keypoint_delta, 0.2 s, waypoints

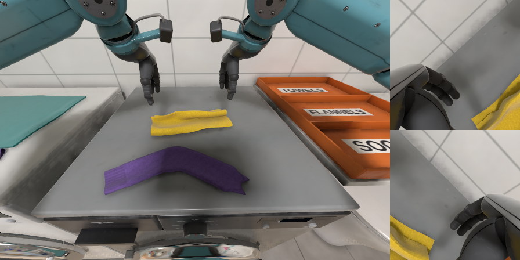R 95 158 375, 0 100 1, -7 -1 100, 58, tips 15 10 124, 21 83 126, 4 83 125. L -118 157 343, 1 100 0, 7 0 -100, 57, tips 15 -11 124, 21 -83 125, 4 -83 125. Base. Head 0 40. Camera 260, 0 65 76, 100 0 0

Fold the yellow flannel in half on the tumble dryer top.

R499502500501501506501501492t500506500i500495500m500494500 L501503500500500507500500493t500495500i500507501m500506500 B500500500 E501500
